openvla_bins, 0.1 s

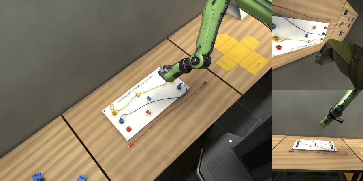R 125 -105 1051, -50 -42 76, -45 87 18, 0, tips 15 41 124, 17 51 125, 6 45 63, -10 43 56. Base. Camera 1104, -6 -50 -86

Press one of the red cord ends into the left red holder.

128 126 132 120 128 139 0 128 128 128 128 128 128 128 128 128 128 128 128 128 128 128
